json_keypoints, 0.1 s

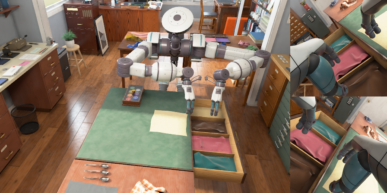R 630 132 881, 2 -1 -100, 99 12 2, 71, tips 21 12 153, 30 104 155, 6 104 155. L 627 304 883, 3 0 -100, -99 10 -3, 71, tips 21 -12 153, 30 -104 155, 6 -103 155. Base. Camera 1984 13 1849, -83 -12 -55, -14 99 0
{"right": {"points": [627.0, 133.1, 1001.0, 584.5, 127.0, 880.1, 675.1, 137.5, 882.1], "thumb": [21.0, 12.1, 153.4], "index": [30.1, 103.6, 154.9], "middle": [5.6, 103.9, 154.8]}, "left": {"points": [624.1, 304.1, 1002.9, 582.3, 308.8, 881.7, 672.5, 299.8, 884.2], "thumb": [20.9, -12.5, 153.3], "index": [30.1, -103.7, 154.7], "middle": [5.7, -103.4, 154.8]}, "base": [0.0, 0.0, 0.000]}

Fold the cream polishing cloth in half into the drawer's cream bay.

{"right": {"points": [639.4, 96.2, 1003.8, 596.0, 89.9, 883.0, 687.6, 100.5, 884.7], "thumb": [21.1, 11.3, 153.4], "index": [30.1, 103.4, 154.9], "middle": [5.6, 103.6, 154.8]}, "left": {"points": [636.4, 268.1, 1004.6, 593.6, 272.9, 883.6, 684.9, 263.9, 885.7], "thumb": [21.0, -11.6, 153.2], "index": [30.0, -104.1, 154.2], "middle": [5.8, -103.3, 154.8]}, "base": [0.0, 0.1, 0.000]}
